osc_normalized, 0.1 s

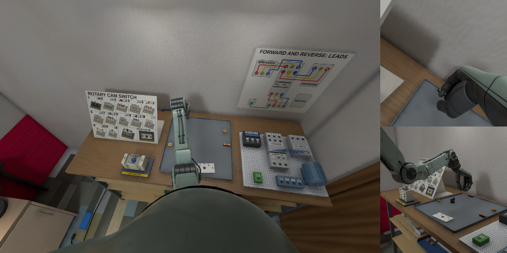R 744 208 63, -2 0 -100, 100 4 -2, 9, tips 20 43 148, 27 71 149, 5 71 149, -16 69 146. Base. Camera 104 16 833, 60 13 -79, 21 -98 0

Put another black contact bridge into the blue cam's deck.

[0.051, -0.009, -0.033, 0.000, 0.000, 0.000, 0.85, 0.000, -0.010, -0.006, -0.001, 0.012, -0.007, -0.004, 0.015, -0.007, 0.000, 0.000, 0.000, 0.000, 0.000, 0.000]
